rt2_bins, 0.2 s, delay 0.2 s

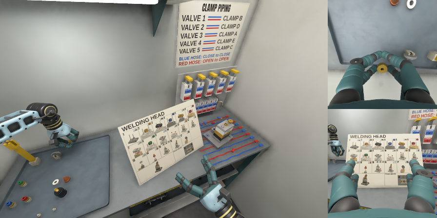R 357 -64 1011, 76 64 7, 64 -77 0, 112, tips 19 -66 131, 19 66 131, -19 66 131, -19 -66 131. L 414 558 955, 0 1 -100, -54 84 0, 0, tips 19 4 130, 19 -6 130, -19 -18 130, -19 18 130. Base. Camera 136 15 1472, 77 12 -62, 16 -99 0

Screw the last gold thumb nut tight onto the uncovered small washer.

0 128 128 128 128 128 128 0 128 128 128 128 128 128 128 128 128 128 128 128 128 128 128 128 128 128 255 128 128 128 128 128 128 128 128 128 128 128 128 128 128 128
